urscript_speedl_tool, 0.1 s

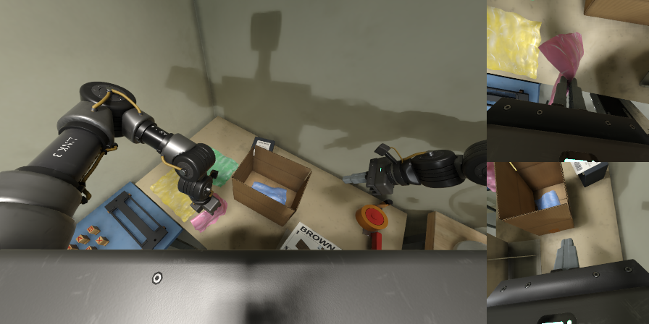R 364 506 267, -50 82 29, 50 0 86, 0. L -134 623 204, 0 100 0, 81 0 -59, 6. Base. Head 0 56. Camera 784, 0 83 56, 100 0 0

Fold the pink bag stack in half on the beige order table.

speedl(in_tool([0.000, 0.000, 0.000, 0.00, 0.00, 0.00]), a=5) # right
rq_move(255) # right
speedl(in_tool([0.000, 0.000, 0.000, 0.00, 0.00, 0.00]), a=5) # left
rq_move(246) # left
set_base([0.000, 0.000, 0.00])
set_head([0.00, 0.00])
